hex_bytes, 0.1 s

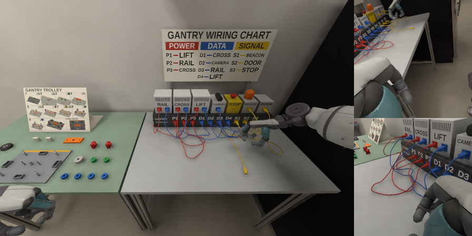R 376 502 443, -40 82 -41, -68 3 73, 12, tips 24 36 134, 26 81 135, 9 54 93. L -409 458 96, 14 97 -22, -86 0 -51, 12, tips 24 -35 133, 26 -81 136, 9 -54 93. Base. Head 0 37. Camera 602, 0 60 80, 100 0 0

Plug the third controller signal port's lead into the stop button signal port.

82E7F28A78D68246B4E64800800800800800800800800800800800800800800800E64800800800800800800800800800800800800800800
